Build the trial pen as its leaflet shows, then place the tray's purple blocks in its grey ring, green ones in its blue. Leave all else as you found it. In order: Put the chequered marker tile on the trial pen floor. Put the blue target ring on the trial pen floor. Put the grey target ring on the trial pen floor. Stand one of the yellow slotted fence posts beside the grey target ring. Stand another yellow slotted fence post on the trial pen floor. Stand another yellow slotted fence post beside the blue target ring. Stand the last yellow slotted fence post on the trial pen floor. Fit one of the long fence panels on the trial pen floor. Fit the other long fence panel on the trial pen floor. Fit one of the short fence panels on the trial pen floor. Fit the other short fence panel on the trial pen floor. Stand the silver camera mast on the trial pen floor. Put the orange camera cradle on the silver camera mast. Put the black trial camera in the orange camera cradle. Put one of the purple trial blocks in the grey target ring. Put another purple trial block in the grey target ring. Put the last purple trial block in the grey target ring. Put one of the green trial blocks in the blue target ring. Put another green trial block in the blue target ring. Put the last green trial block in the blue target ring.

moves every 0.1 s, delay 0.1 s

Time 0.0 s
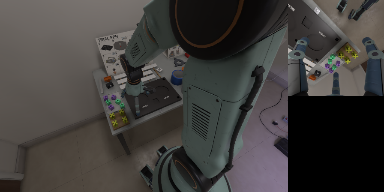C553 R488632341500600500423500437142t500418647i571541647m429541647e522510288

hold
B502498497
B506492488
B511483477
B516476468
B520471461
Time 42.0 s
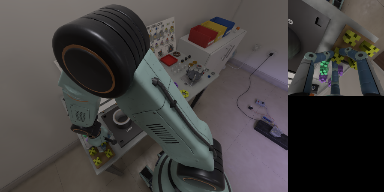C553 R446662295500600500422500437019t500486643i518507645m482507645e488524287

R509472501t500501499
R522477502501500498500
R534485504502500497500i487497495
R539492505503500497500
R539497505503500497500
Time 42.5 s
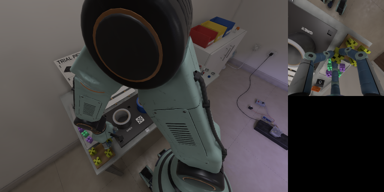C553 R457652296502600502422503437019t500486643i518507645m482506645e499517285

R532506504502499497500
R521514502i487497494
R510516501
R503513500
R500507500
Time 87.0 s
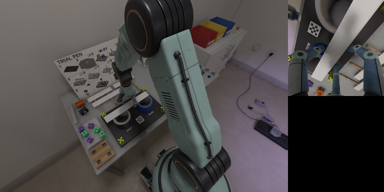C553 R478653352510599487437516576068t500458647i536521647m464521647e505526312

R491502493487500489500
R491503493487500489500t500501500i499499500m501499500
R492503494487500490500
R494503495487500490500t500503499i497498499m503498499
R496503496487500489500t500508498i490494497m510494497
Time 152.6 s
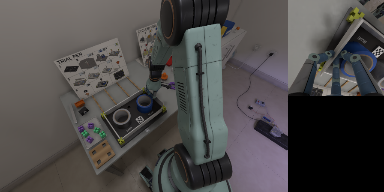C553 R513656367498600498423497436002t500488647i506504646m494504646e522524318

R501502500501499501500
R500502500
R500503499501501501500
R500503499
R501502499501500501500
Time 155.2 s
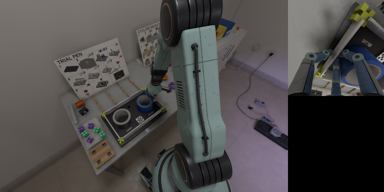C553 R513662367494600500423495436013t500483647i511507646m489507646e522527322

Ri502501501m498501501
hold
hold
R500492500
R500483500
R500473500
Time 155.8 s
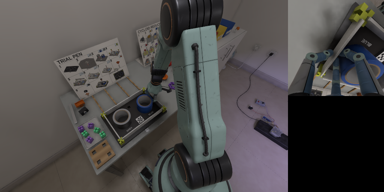C553 R513660367494600500423495436016t500484647i514508646m486508647e523525319

R498468499t500495500i505503500m495503500
R490470497t500491500i509505500m491505500
R480477494
R466487491499501499500t500495500
R454496487499502499500
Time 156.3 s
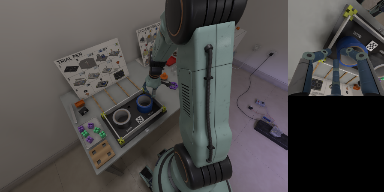C553 R507646365494600500423495436033t500475647i521512646m479512647e521518309

R448500485
R447500484500501500500
R448500484500501500500
R448500485500502500500
R448500485
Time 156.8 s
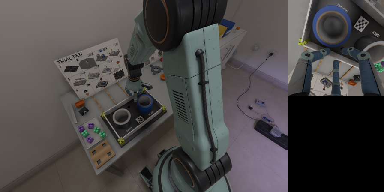C553 R482645357496600500422496438036t500474647i522513647m477513647e513519307

R447500484500501500500
R447500484500501500500
R448501484500502500500
R448501485
R448502485500501500500
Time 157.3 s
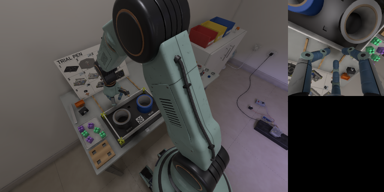C553 R451645348497600500420498441036t500474647i523513647m477513647e498525305

R448504484500501500500
R448506484500502500500
R449508485
R449510485500501500500
R450512485500501500500
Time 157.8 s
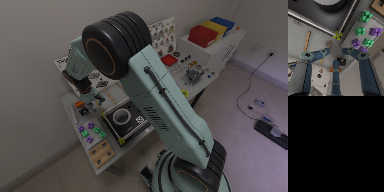C553 R423648340499600500418499443036t500474647i523513647m477513647e482536304

R450514485500501500500
R450515485500502500500
R452516486
R461518488500501501500
R470521491
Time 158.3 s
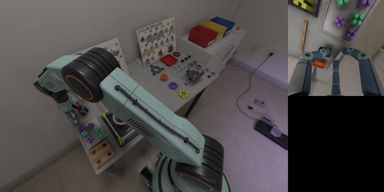C553 R396656332500600500417500445036t500474647i523513647m477513647e465555302

R483520495
R493516498
R499508500
hold
R500500501
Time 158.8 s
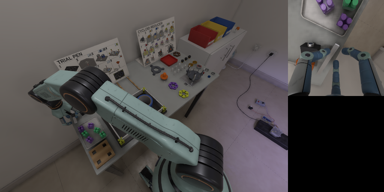C553 R389664329499600500416499445036t500474647i523513647m477513647e462562301

hold
hold
hold
R500509501500501500500
R499518503500502499500
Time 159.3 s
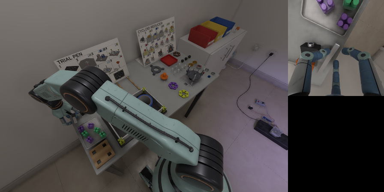C553 R389665330499600500416499445036t500474647i523513647m477513647e461563302

R498521503
R499518501
R500511500
hold
hold
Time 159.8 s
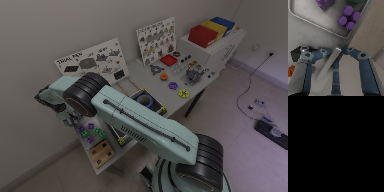C553 R389673331500600500416500447036t500474647i523513647m477513647e459569302

Rt500505500i495497500m505497500
Ri491495500
Rt500505500i494497500m505497500
Rt500505500i495497500m505497500
Rt500505500i497498500m505497500
Rt500503499i496497498m505497498
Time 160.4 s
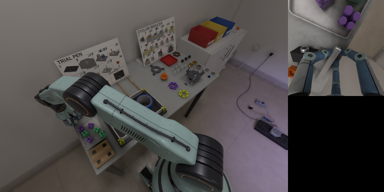C553 R389673331500600500416500446023t500480647i516510647m483510647e459569302

Rt500508496i490494494m510494494
Rt500512493i485491491m513491491
Ri488492493m510492493
Rt500513493i493491495
Rt500512494i494492495m507493495
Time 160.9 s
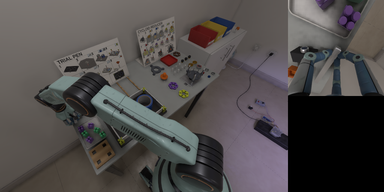C553 R389673331500600500416500446011t500481646i506508643m492508643e459569302

hold
hold
R500492500
R500482500
R500472499
R501466500500500501500
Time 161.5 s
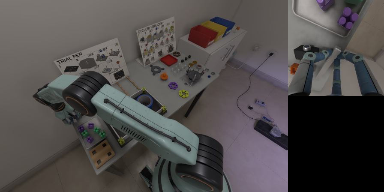C553 R389668331500600500416500446010t500481646i506508642m493508643e461565302

R506461502498503502500
R512459504496505504500
R518462506494508507500
R523466508491511509500
R527467509489513509500
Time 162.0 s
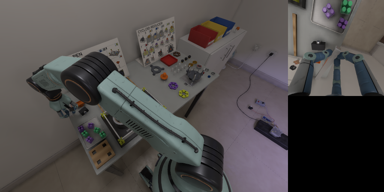C553 R394649332493600495412492453010t500481646i506508642m493508643e469550303

R527467509489512509500
R527467509489512508500i495491496m506492496
R527468509488512508500
R527470509487512508500
R527474509487511507500
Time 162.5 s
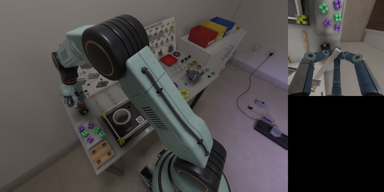C553 R409629337471593477407467482010t500481646i506508643m493507643e491530306

R527479509487511507500
R527483509486511507500
R527488509485510507500
R527493509485510506500
R527497509485509505500
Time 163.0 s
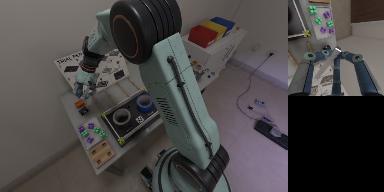C553 R422620340455582464411455508010t500481646i506508643m493507643e501526308

R527500508484509505500
R527501508484509505500
R527501509484508505500
R527502508484508505500
R527502508484507504500
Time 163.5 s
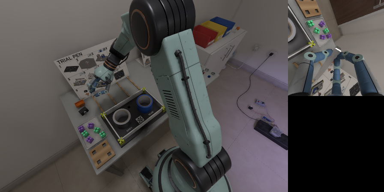C553 R437619345439562451421454540010t500480646i506507643m493507643e509528317

R527501508483506504500
R527502509482506504500
R526502508482506503500
R526502508482505503500
R527502508482504504500
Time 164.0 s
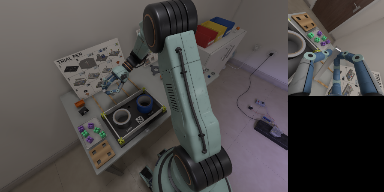C553 R452619349429540442430465563010t500480646i506507643m493507643e515534328

R527501508482504504500t500513494i496491496m506492495
R526501508482503503500
R526502507482502503500
R525502507482501503500
R524502507483501503500
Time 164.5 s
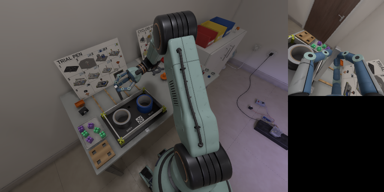C553 R466619354423515438436485575010t500480646i506507643m493507643e522545339

R519507506486501502500
R514513504490500501500
R508520502494500501500
R503525500497500501500
R500523500
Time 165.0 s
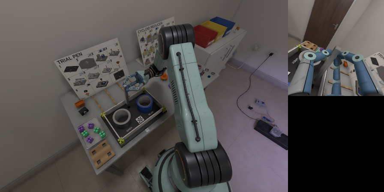C553 R474625356422500437437498578010t500480646i506507643m493507643e525556347

R500517500
R500509499
R500503500i496490495m505492495
hold
R500500500
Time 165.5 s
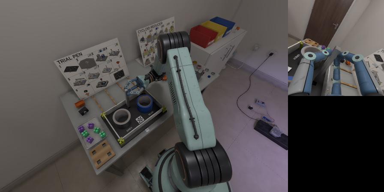C553 R474631356422499437437498578010t500480646i506507643m493507643e525560348

hold
hold
R499503500501498499500
R498506500502496498500
R498506500501496498500
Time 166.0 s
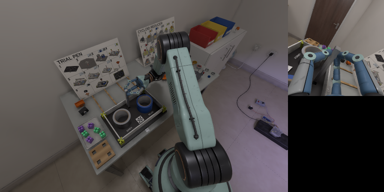C553 R473633356424501435435498576010t500480646i506507643m493507643e524561349

R499504500501497499500
R500503500
R500503500
R500503500
R500504500
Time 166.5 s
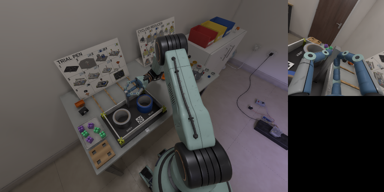C553 R473635356426503433433498574010t500480646i506507643m493507643e523562349

R500505500
R500505500
R500503500
hold
Ri497489496m504491496
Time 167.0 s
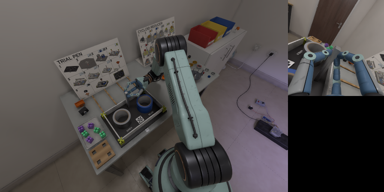C553 R473637356426503433433498574010t500480646i506507643m493507643e523564350

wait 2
R500504500
R500507500
R500505500
R500502500t500510496i496494497m503494497
Rt500504499i499497499m501498499
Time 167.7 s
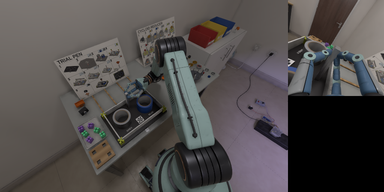C553 R473639356426503433433498574010t500480646i506507643m493507643e523565350

Rt500499500i501501500m499501500
Rt500497500i503502500m497502500
Rt500495499i504502500m495502500
Rt500494499i512505502m488505502
Rt500496500i512504503m489504503
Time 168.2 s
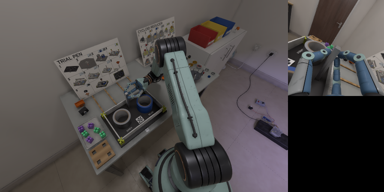C553 R473639356426503433433498574021t500474646i511510643m488510643e523566350

Rt500500501i510503503m491503503
Ri506502502
Rt500501500i503501501m497501501
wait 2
Ri501500500
R501500501t500494500i506503500m494503501
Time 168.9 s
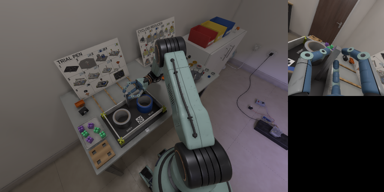C553 R473639356426503433433498574035t500474647i522513646m478513646e523566350

R506500505t500486500i513507500m487507500
R512500511m488507500
R515500520501500499500
R512500526504500498500m497502500
R496501528509499497500
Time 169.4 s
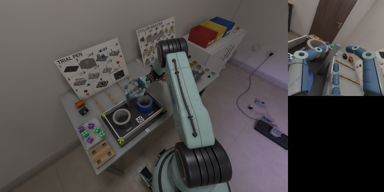C553 R478639361426504433433498574062t500461647i533519646m466520646e526568352

R479502527513499496500
R469502521516499495500
R467502514518499495500
R466501507518498495500
R466500502518497495500
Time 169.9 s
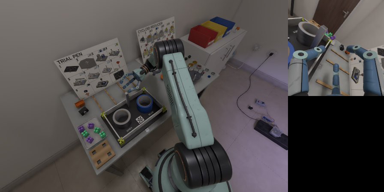C553 R466641374429528435430484569064t500460647i535520646m466520646e519566350

R466500499518497494500
R467499497518496494500
R467499496518496494500
R467500497517495493500
R467500497517495493500
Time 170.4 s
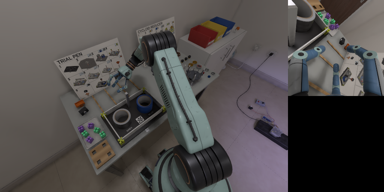C553 R448641373439556444422471556064t500460647i535520646m466520646e508556341

R467500496517494493500
R466499496517494493500
R466500496516493493500
R467500496516493492500
R467501496516493492500
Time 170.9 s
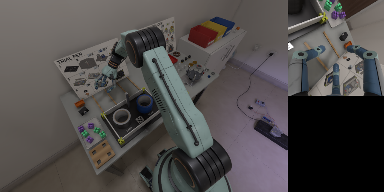C553 R430642372454578458412467535064t500460647i535520646m466520646e496551332

R466500496515492491500
R466501496514491491500
R467502496514491491500
R467502495514492491500
R467504491514491490500
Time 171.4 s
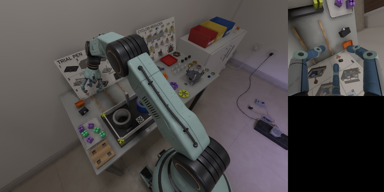C553 R413643370474593475404476512064t500460647i535520646m466520646e483556325

R467508486513491490500
R468514479513491490500
R470520473512491490500
R476525474509493491500
R483528479507495493500
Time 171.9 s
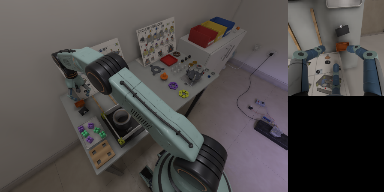C553 R396651360495600495400494492064t500460647i535520646m466520646e467567315

R491524487504497497500
R496517494502498499500
R500508499
hold
R500500500
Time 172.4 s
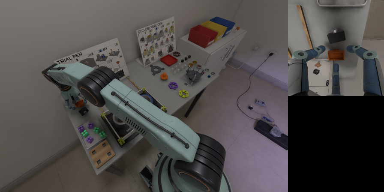C553 R393660355500600500401500487064t500460647i535520646m466520646e464572313

hold
hold
R498504503
R496509506500498500500
R495515507
R496517505500498501500
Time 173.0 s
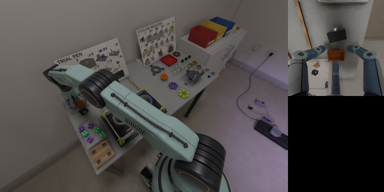C553 R391663357500600500401500486064t500460647i535520646m466520646e463578314

R498516503
R499512501
hold
R500502500
hold
